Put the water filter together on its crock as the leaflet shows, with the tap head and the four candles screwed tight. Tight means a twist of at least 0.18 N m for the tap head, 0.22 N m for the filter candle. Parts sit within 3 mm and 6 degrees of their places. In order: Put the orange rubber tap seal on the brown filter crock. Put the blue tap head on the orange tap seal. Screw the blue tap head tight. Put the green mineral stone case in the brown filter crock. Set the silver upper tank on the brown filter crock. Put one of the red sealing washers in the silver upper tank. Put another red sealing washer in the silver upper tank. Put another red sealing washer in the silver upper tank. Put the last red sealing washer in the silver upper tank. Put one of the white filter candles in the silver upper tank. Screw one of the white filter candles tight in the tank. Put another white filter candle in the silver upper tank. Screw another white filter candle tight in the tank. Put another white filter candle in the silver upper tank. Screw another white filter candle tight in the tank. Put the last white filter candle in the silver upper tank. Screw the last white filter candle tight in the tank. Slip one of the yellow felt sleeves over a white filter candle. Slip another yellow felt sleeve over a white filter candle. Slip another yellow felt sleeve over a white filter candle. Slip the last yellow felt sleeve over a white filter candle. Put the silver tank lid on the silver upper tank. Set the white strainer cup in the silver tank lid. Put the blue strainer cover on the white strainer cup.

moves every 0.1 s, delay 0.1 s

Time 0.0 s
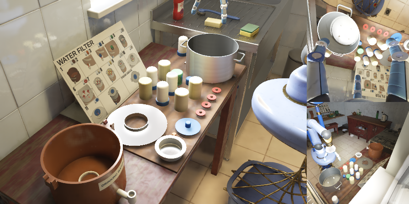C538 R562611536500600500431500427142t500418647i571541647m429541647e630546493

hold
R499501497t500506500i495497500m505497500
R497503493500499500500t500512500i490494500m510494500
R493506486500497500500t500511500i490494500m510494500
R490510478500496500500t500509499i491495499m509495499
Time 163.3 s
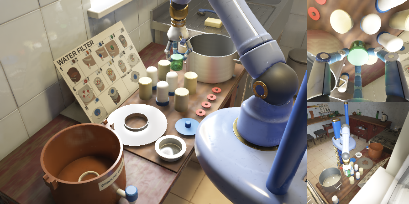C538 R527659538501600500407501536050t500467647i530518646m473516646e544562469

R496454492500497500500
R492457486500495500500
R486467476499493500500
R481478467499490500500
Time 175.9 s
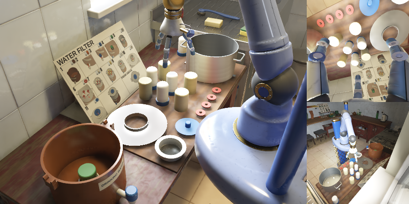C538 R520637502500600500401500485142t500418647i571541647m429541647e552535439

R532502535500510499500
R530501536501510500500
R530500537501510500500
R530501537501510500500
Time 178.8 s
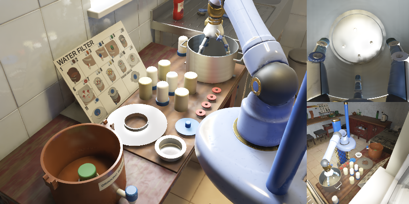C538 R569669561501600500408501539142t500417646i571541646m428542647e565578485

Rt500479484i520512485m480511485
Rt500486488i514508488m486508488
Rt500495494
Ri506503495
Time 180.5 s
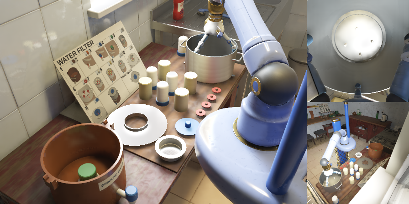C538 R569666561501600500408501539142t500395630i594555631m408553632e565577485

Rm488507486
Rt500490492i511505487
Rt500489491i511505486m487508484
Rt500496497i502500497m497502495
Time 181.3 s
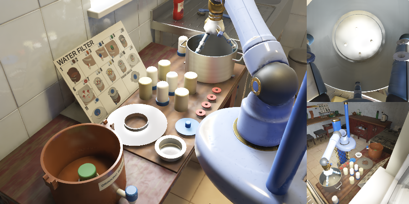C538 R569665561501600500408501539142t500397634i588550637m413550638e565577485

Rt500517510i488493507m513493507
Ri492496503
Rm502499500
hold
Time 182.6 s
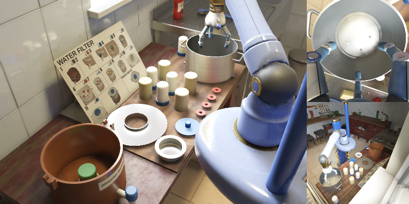C538 R569655561501600500415501553109t500435647i553531647m447531647e565573483

R500484488500516501500t500508500i490494500m510494500
R501489485501516501500t500508500i490494500m510494500
R502495482501516500500t500508500i490494500m510494500
R502498481501516500500t500508500i489494500m510494500
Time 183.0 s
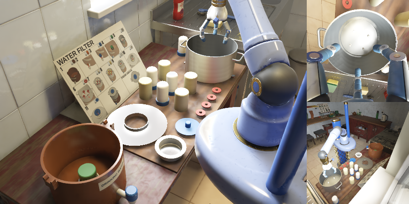C538 R569648556500600501430499571085t500445647i542524647m459524647e563564478

R502499480501516500500t500508500i489494500m511494500
R502499478501516500500t500511500i490495500m510495500
R502499479501515501500t500512500i495497500m505497500
R502500480501515501500t500512500i497498500m503498500
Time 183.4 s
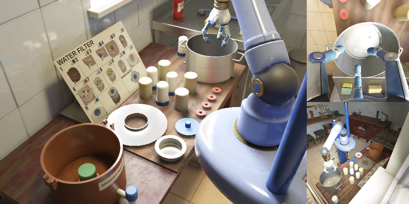C538 R570647548500600504450497586059t500455647i529517647m471517647e560555470

R502500480500516501500t500502499i498498499m502498499
R501499480500516501500t500504499i492496498m508496498
R501502481501516501500t500504500i499500500m501500500
R501507481501515501500t500504500
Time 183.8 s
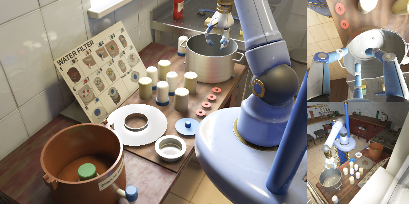C538 R571647539499600505472495596046t500464646i525514646m475514646e559549464

R501515486500511500500t500504501i503502501e492499497
R501521494500505500500t500502500m498501500
R500522499
R500519500
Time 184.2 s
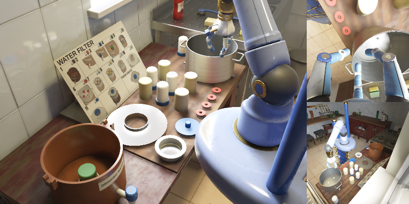C538 R571653533500600507488493599043t500470647i525515647m475515647e557548462

R499513500
R499507500
R500503500
hold
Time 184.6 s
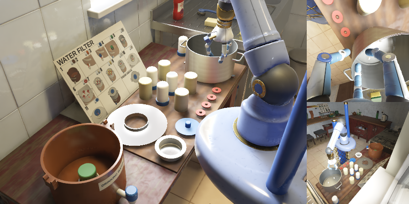C538 R571660533500600507488493599044t500470646i525515647m474515646e556550465

hold
R499502500
R499505500
R500509500
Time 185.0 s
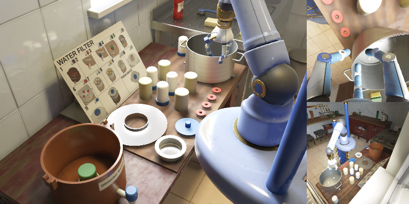C538 R571660533500600507488493599044t500470646i525515647m474515646e556551465

R500514499
R500517499
R501518499
R501519499
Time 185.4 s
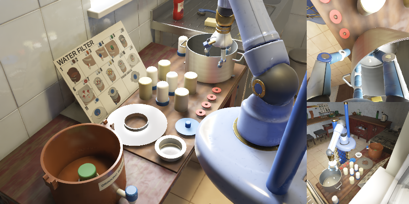C538 R571666533500600507488493599044t500470646i525515647m474515646e556553467

R500519499
R499517500
R500514500
R500510500
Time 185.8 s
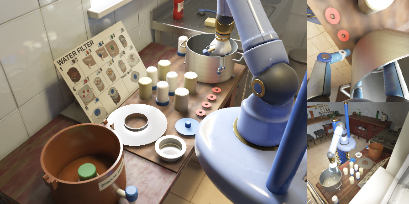C538 R571674533500600506488494599044t500470646i525515647m474515646e556557471

R500506499
hold
R500500500
hold
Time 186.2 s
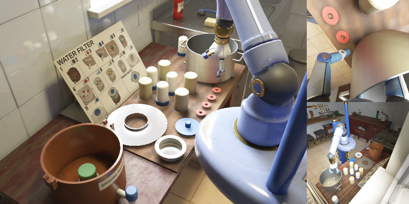C538 R571677533500600507488493599044t500470646i525515647m474515646e556559472

hold
Rt500504500i495497500m504497500
hold
Rt500504500i495497500m504498500
Rt500504500i495497500m504498500
Rt500504500i495497500m504498500
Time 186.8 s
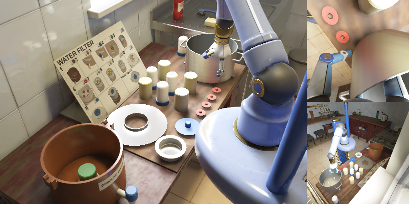C538 R571677533500600507488493599034t500474646i521512647m478513646e556559472

Rt500504500i495497500m504498500
Rt500504500i495497500m504498500
Rt500504500i495497499m504498500
Rt500504500i495497499m504497500
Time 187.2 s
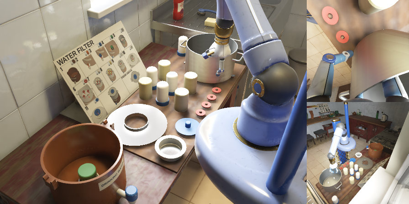C538 R571677533500600507488493599023t500479646i515509647m483510647e556559472

Rt500504500i495497500m504497500
Rt500504500m504497500
Rt500504500i496497500m505498500
Rt500504500i495497500m505498500
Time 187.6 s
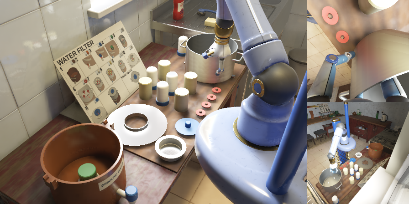C538 R571677533500600507488493599012t500484646i510506647m487507647e556559472

Rt500504500i495496499m505497500
Rt500504500i495496499m505497500
Rt500504500m505497499
Rt500501500i498498499m502498499
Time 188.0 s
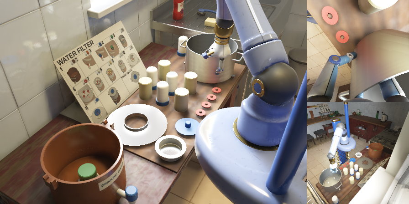C538 R571677533500600507488493599003t500489647i506505648m492505648e556559472

Rt500509495i487491491m513492491
Rt500518489i476485480m523486481
Rt500524484i470481472m530482473
Rt500522485
Rt500522485m528483475
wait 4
R501498499
hold
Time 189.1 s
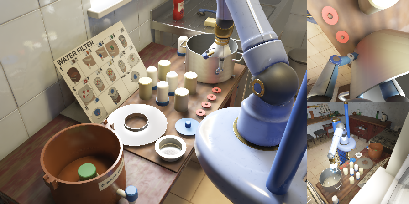C538 R571678533499600507488493599000t500491645i505503646m494504645e556559472

R500498500
hold
hold
R500498500
R500497500
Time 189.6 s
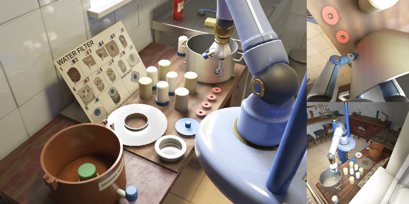C538 R571677533499600507488493599000t500491645i505503646m494504645e557559472

R500496499
R500494499t500522486
R500492499
R500492499
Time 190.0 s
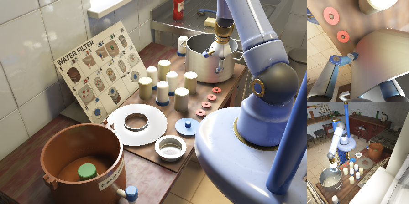C538 R571676532500600506488494599000t500491645i505503646m494504645e556558471

R500492500
R500491501i470483473
R500490501
R500491501503500500500
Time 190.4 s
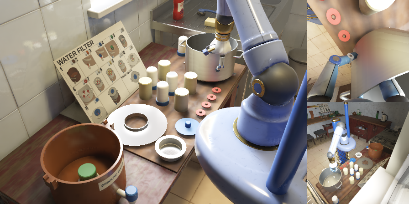C538 R571673532500600505488495599000t500490646i505502646m495503645e556557471

R500494501
R500496500
R500496500503500501500
hold
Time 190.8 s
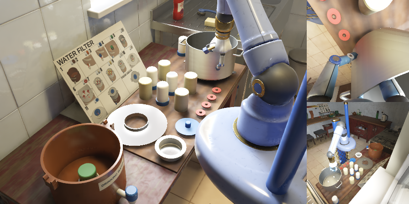C538 R571672533500600505488495599000t500490646i505502646m495503645e556556470

R500498500503500500500
R500498500503500500500
hold
R500497500
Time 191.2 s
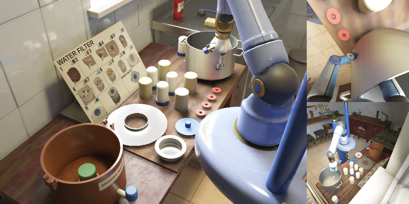C538 R571671533500600506488494599000t500490646i505502646m495503645e556555470

R500496500
R499494500503500500500
R500490499
R500487498504500501500
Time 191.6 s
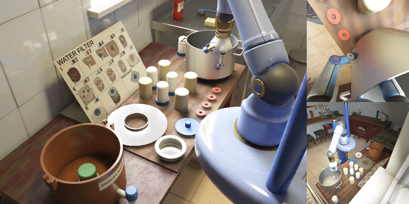C538 R571670533500600507488493599000t500490646i505502646m495503645e556555469

R500484499
R500481499504500500500
R500477499505500500500
R500475498
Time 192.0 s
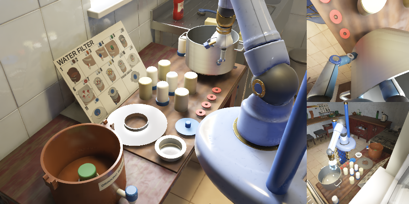C538 R571664532500600509488491599000t500490646i504502646m495503645e557551466

R500474498504500501500
R500473498
R499471496e498489486
R498471495503499500500e497489485
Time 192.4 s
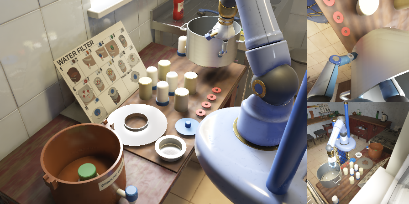C538 R571653531499599511488489599000t500490646i504502646m495503645e558545460

R498470495e502488485
R498469495502499500500e504488484
R494471491502498500500t500523485e504488482
R489474486502496500500e504486479
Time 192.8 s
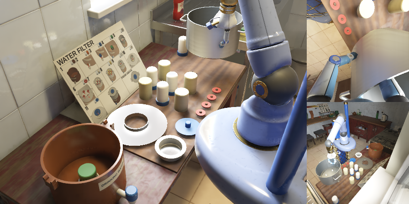C538 R570640529499599511487489598000t500490646i504502646m495502645e557540453

R485478479502493500500e504485476
R481483474502492500500e505484473
R478490471502491500500e506486473
R478494470502490500500i471485474m527485476e508488474
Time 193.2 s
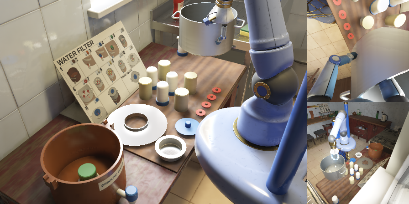C538 R563633519498599511477489597000t500489646i504501646m495502645e559534442

R477494469502490500500e510488474
R477492469502490501500e512489474
R478491469502490501500e514491475
R479491470502490501500e515492477
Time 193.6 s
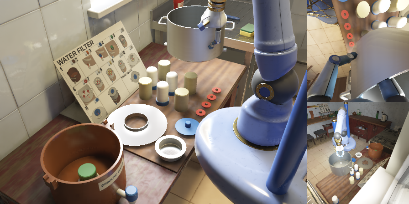C538 R553631505497599510462489592000t500489646i504501646m495502645e562528431

R479491471502490501500e516494479
R478492472502490501500e516495482
R478493471502490501500e516497483
R478494470502490501500e516497484
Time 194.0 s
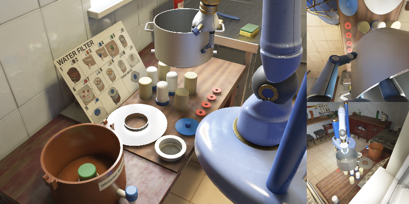C538 R543628493496599510448489585000t500489646i504501646m495502645e568525421

R478495469502490501500e517498486
R479495470502490501500e516499488
R478495471501490502500m527484476e514501490
R477494469501490502500e512501489
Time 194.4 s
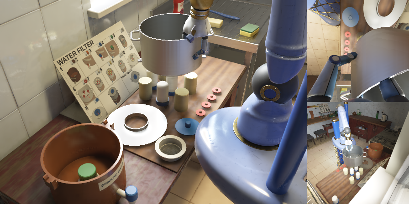C538 R534627480495599509436490576000t500489646i504501646m495502645e574524415

R476495468502490502500m527485476e511501491
R478496470502490502500e510501493
R478497470501490502500e507501495
R477498469501490502500i471485474e505501496
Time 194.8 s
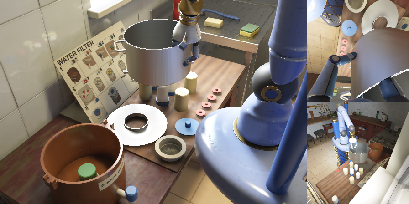C538 R524626466494599509425490565000t500489646i504501646m495502645e577524411

R477498469501490502500e504501496
R478497469501490502500e503501497
R478496470501490503500e502501497
R478496472501490503500e500501498
